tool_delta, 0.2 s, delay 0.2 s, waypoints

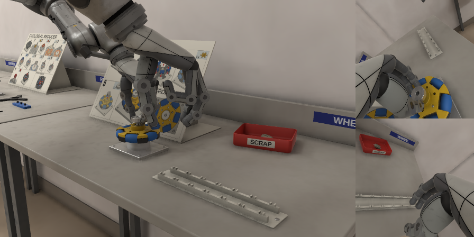R -14 145 541, 0 100 0, 98 0 21, 38, tips 14 23 134, 25 78 136, 7 78 135, -11 44 71. L -99 226 846, 0 100 0, -83 0 56, 21, tips 15 -31 134, 26 -70 135, 7 -66 134, -11 -46 60. Camera 1114, 0 26 96, 100 0 0

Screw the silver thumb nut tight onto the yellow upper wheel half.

R499500500500501501501t500499500i500500500m500500500r500500500 L499498501500501565485t497466487i497522491m500509496r500501501
